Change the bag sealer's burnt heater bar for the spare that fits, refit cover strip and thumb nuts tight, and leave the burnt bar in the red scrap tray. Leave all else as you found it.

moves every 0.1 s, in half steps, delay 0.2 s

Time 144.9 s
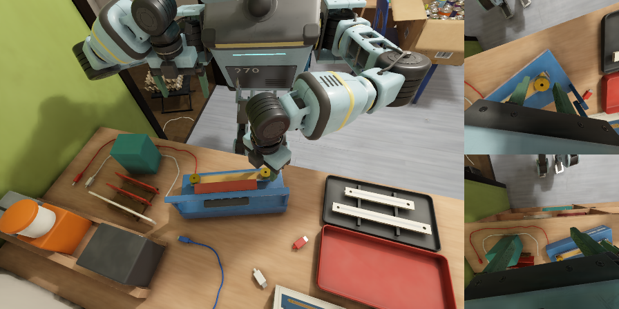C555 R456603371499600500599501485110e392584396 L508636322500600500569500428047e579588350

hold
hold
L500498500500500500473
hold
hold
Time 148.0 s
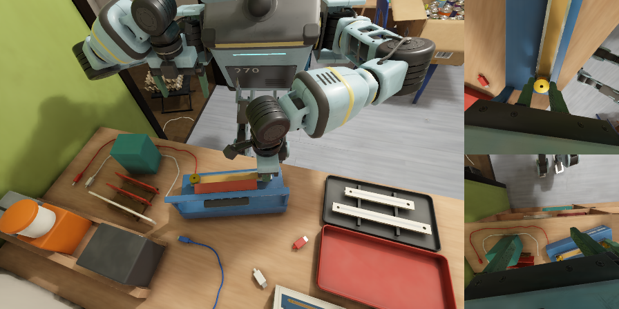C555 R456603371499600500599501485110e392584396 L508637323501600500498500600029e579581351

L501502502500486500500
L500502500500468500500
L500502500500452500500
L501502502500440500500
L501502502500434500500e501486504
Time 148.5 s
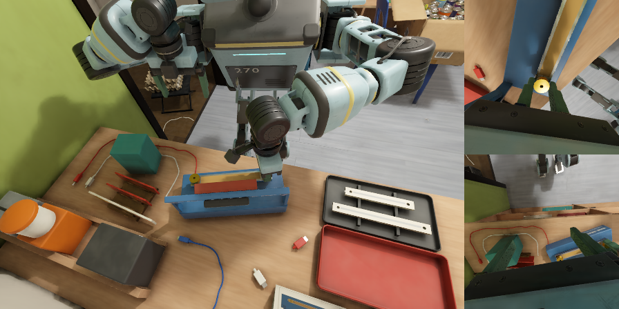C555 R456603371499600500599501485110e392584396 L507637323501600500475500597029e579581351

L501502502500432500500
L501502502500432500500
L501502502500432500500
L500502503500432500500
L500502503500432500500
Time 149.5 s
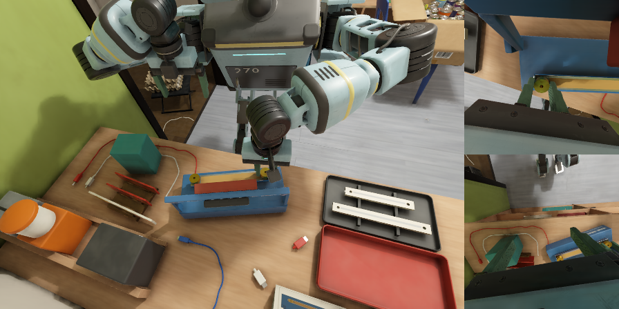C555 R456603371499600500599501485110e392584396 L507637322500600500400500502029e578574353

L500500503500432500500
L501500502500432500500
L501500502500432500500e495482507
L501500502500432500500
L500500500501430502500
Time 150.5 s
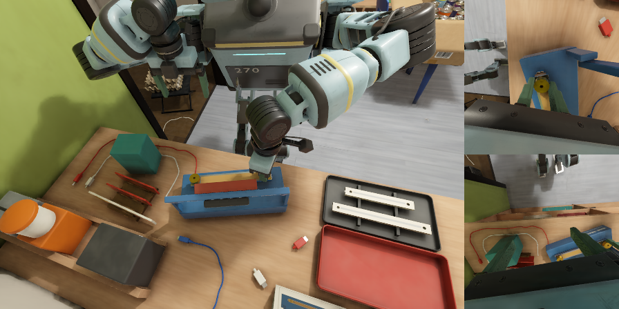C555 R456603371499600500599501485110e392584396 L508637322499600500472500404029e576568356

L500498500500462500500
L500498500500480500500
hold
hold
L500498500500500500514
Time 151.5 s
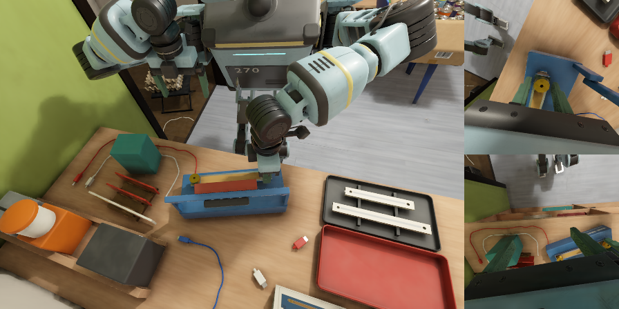C555 R456603371499600500599501485110e392584396 L508637322499600500502500400040e575566357

L501502502500544500500
L500502500502568499500e502510496
L499500498500590500500
L499500498500600500500
L501502502500600500500
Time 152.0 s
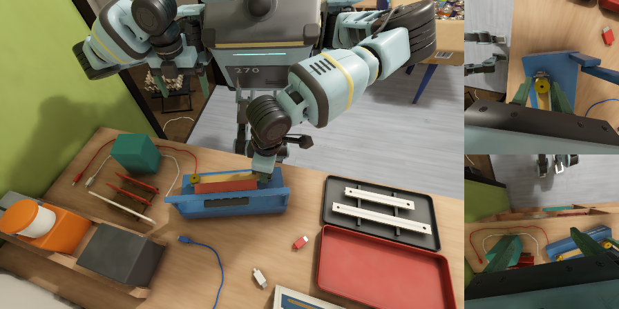C555 R456603371499600500599501485110e392584396 L507637322500600501453500412040e576568355

L500500500500600500500
L500500500500600500500
L500500500500600500500
L500500500500600500500e506510498
L500500500498600501500
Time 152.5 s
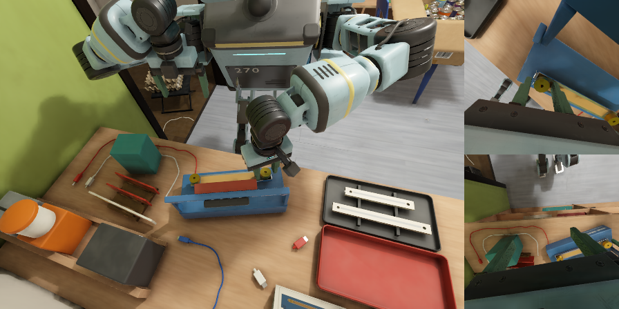C555 R456603371499600500599501485110e392584396 L507637322500600501401501487040e578574353

L500500500500602500500
L500500500500602500500
L499500498500600500500
L500502500500600500500
L498502501500600500500e500510497
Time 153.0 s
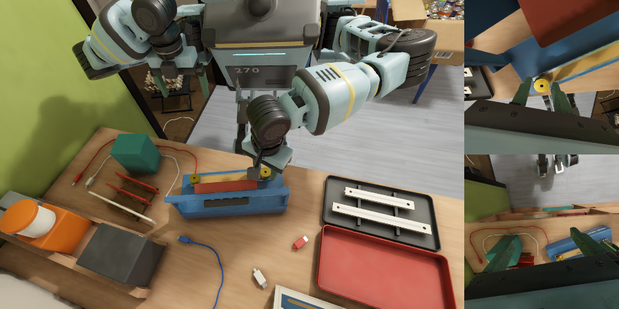C555 R456603371499600500599501485110e392584396 L507637323501600500433500574040e579578352

L500500500500600500500
L500498500500600500500
L500500500500600500500
L500502500500600500500
L500500500500602500500e502506499
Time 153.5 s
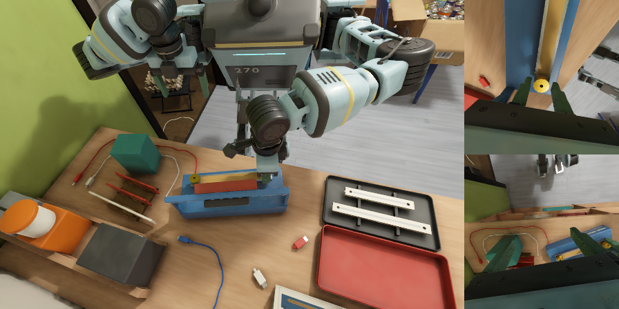C555 R456603371499600500599501485110e392584396 L508637323501600499522500598040e579582351

L500500500500600500500
L500500500500600500500
L500502500500600500500
L500502500500600500500
L500500500500600500500
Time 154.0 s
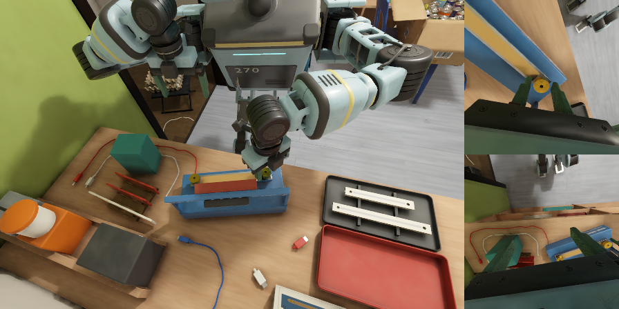C555 R456603371499600500599501485110e392584396 L508637323500600499593501538040e580585350

L500500500500602500500e499506498
L500500500500602500500
L500502500500600500500
L500500500500596500500
L500500500500580500500
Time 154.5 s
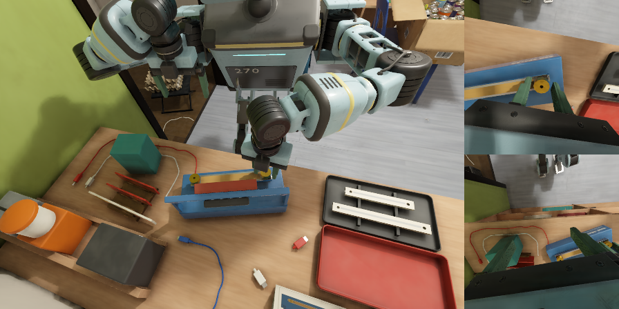C555 R456603371499600500599501485110e392584395 L508637322499600500579501438040e580588350

L500502500500556500500e500500500
L500502500499530498500
hold
hold
L500498500500500500480
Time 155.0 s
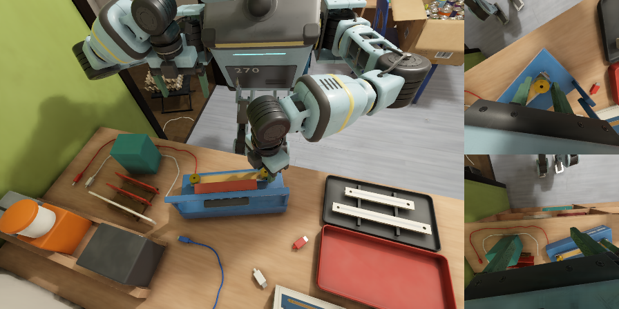C555 R456603371499600500599501485110e392584396 L508638322499600500552500414040e580588350

hold
L500500500
hold
hold
hold
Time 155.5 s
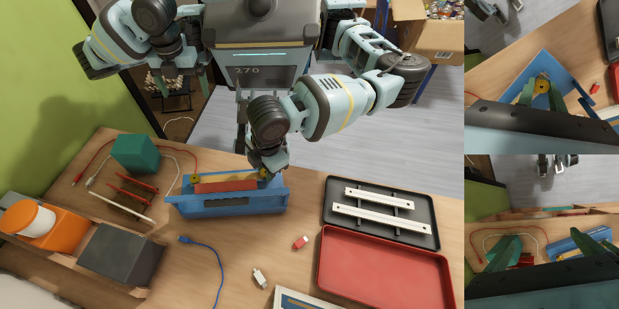C555 R456603371499600500599501485110e392584396 L508637322499600500552500414027e580588350

L500500500500480500490
L500500500500458500500
L498500501500438500500
L498500501501420502500
L498500501501414502500
L498500501500412500500e500488503
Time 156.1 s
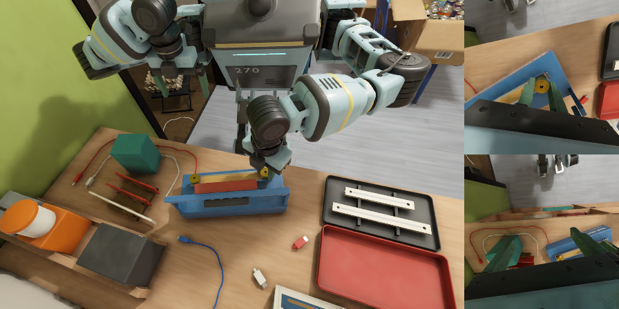C555 R456603371499600500599501485110e392584396 L508637322500600500584500446027e580588350

L498500501500412500500
L500500500501412502500
L500498500500412500500
L500498500500410500500
L498498501500410500500e500488503
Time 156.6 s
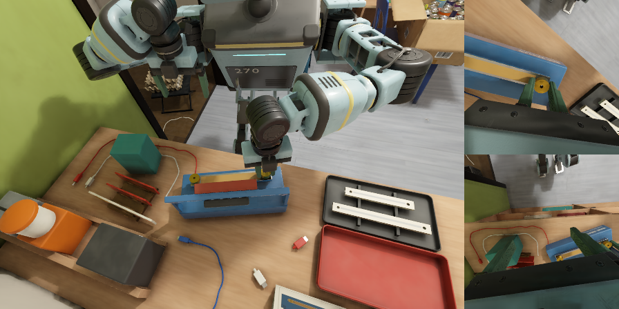C555 R456603371499600500599501485110e392584395 L508637322500600500596500526027e579586350

L500498500500412500500
L500498500500412500500
L500498500500412500500
L500498500500412500500e498482504
L500498500500410500500
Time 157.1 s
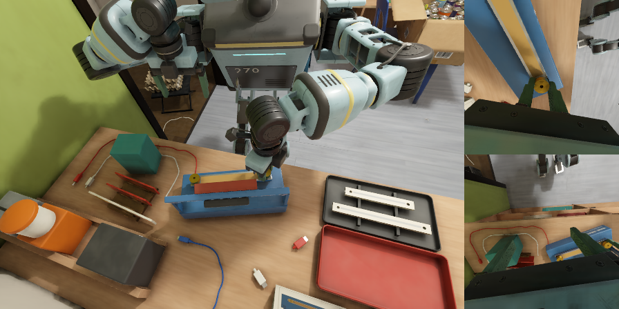C555 R456603371499600500599501485110e392584396 L508637323500600500536500593027e579583351

L500498500500410500500
L500498500500412500500
L500496500500412500500
L500496500500412500500
L501496502500412500500
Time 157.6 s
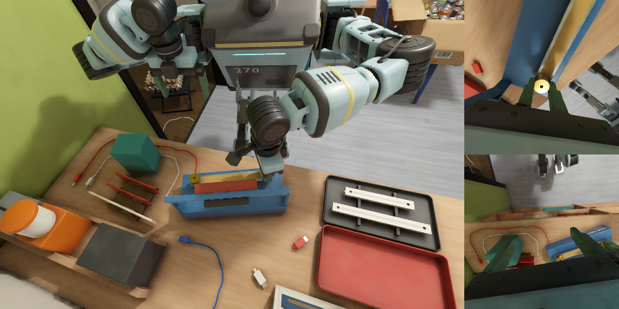C555 R456603371499600500599501485110e392584396 L507637323500600500462500592027e579580351

L500496500500410500500
L500496500500410500500e495478507
L500496500500412500500
L501496502500412500500
L501496502500412500500
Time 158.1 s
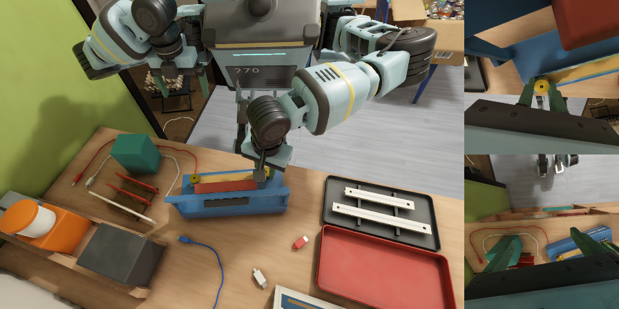C555 R456603371499600500599501485110e392584396 L507637322500600500403500524027e578576353

L500496503500412500500
L500496503500410500500
L500496503500410500500
L500496503500412500500
L500496503500412500500e492476509
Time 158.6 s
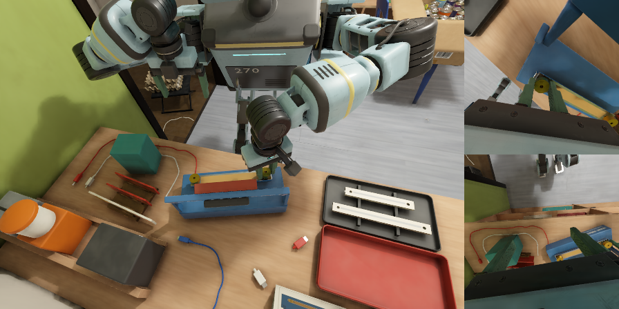C555 R456603371499600500599501485110e392584396 L507637322500600500413500450027e578572354

L500496503500412500500
L498494501500412500500
L498494501500414500500
L498494501500430500500
L498494501500450500500
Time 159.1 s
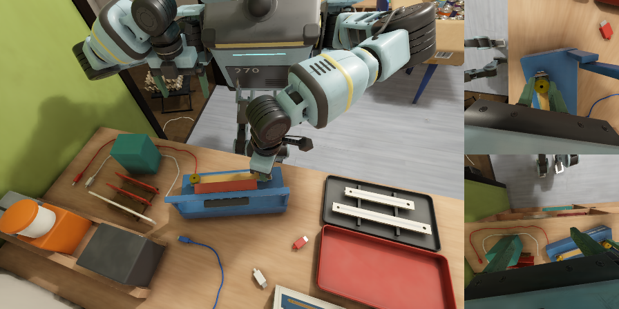C555 R456603371499600500599501485110e392584396 L508637322500600500485500401027e576567356

L498494501500474500500
L498494501500492500500
hold
hold
L498494501500500500514
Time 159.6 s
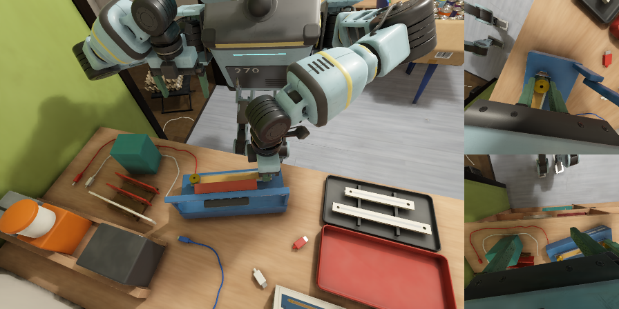C555 R456603371499600500599501485110e392584396 L508637322500600500502500400027e575566357

L498494501500500500513
hold
hold
L502504499502512499500
L501502502500532500500
L500500503500556500500
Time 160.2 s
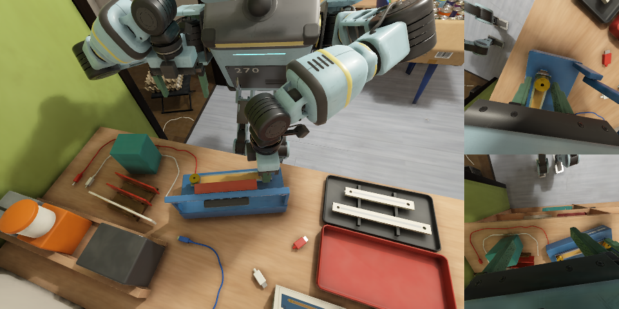C555 R456603371499600500599501485110e392584396 L507636322500600500499500400040e575566357

L500500500500580500500
L502500499500594500500
L500502500500598500500e505514493
L498502501500600500500
L500500500500600500500
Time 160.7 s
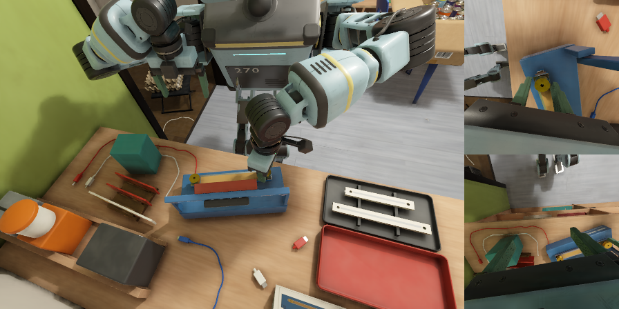C555 R456603371499600500599501485110e392584396 L507636322500600501438500421040e577570355

L500500500500598500500
L502502499500598500500
L502502499500598500500
L502500499500598500500
L500498500500598500500e503510497
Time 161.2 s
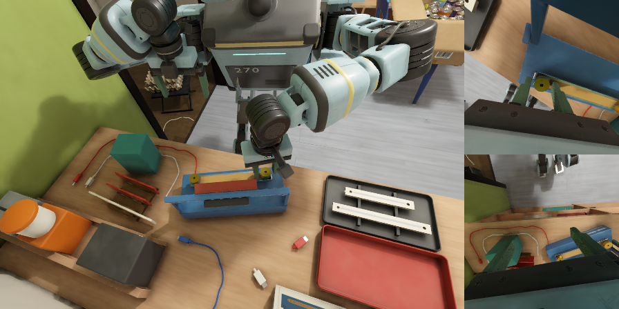C555 R456603371499600500599501485110e392584396 L507637323500600501401500513040e578576353

L500500500500598500500
L500500500500600500500
L500502500500600500500
L500500500500598500500
L500500500500598500500e502506499
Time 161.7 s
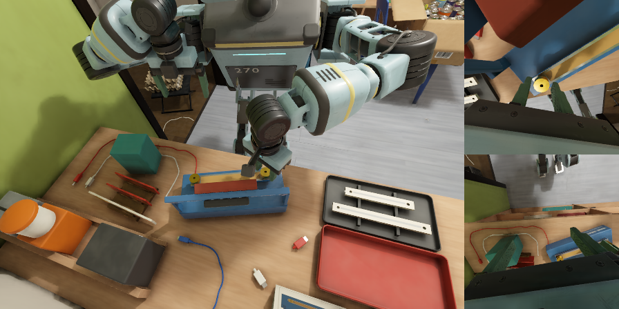C555 R456603371499600500599501485110e392584396 L507637323501600500445500583040e579580351

L500500500500598500500
L500500500500598500500
L499500498500598500500
L499500498500598500500
L500500500500598500500
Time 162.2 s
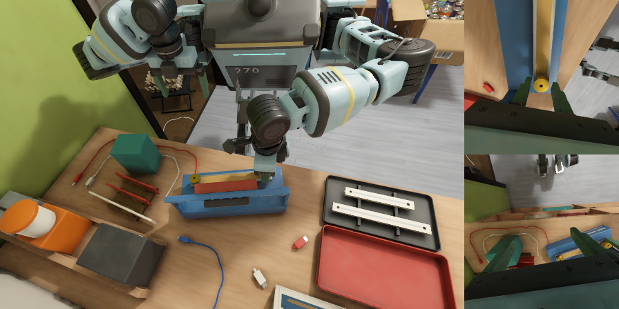C555 R456603371499600500599501485110e392584396 L508637323500600499543501590040e579583351

L500502500500600500500e502506499
L498500501500600500500
L498500501500598500500
L500502500500598500500
L502500499500598500500
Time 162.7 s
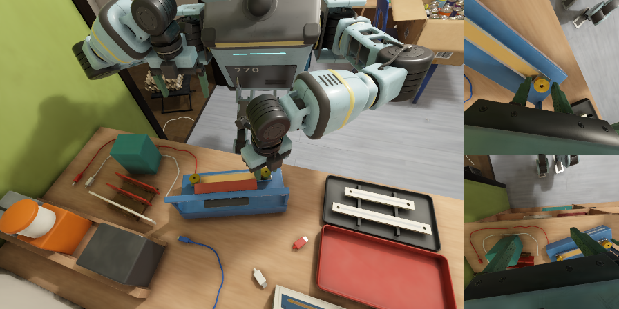C555 R456603371499600500599501485110e392584396 L508637323499600499598501518040e579585350

L501500502500598500500
L500500500500598500500
L500500500500588500500e500502500
L500502500499568498500
L500500500499542498500
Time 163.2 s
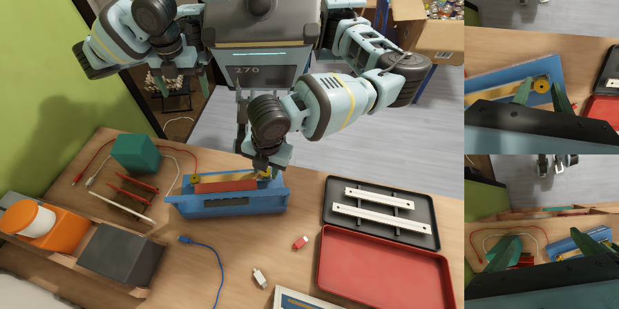C555 R456603371499600500599501485110e392584396 L508637322499600500575501434040e580588350

L500500500500518500500
hold
hold
hold
L500500500500500500480
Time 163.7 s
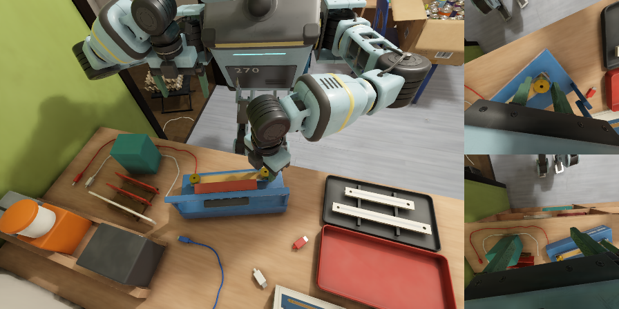C555 R456603371499600500599501485110e392584396 L508637322499600500561500420040e580588350

hold
hold
hold
L498500501500488500500
L498500501500468500500
L498500501500444500500
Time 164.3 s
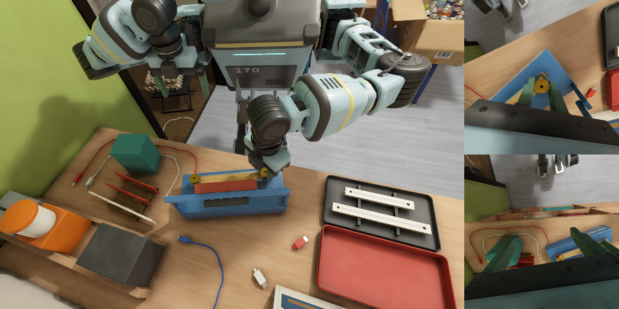C555 R456603371499600500599501485110e392584396 L508637322499600500561500421028e580588350

L500500503500420500490
L500500503500406500500
L500500500500402500500e500486503
L500500500501402502500
L500498500501402502500
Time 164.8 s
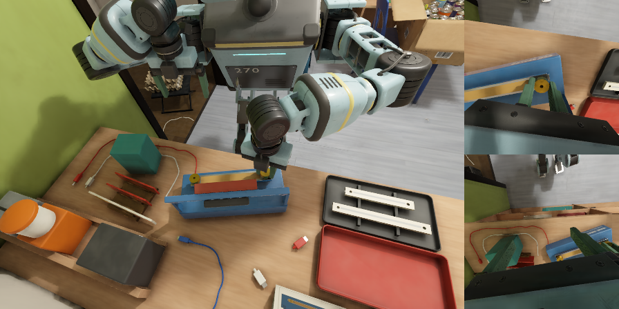C555 R456603371499600500599501485110e392584396 L508637322500600499599500486027e580586350

L500498500500402500500
L500498500500402500500
L500498500500400500500e497486503
L500498500500400500500
L500498500500402500500
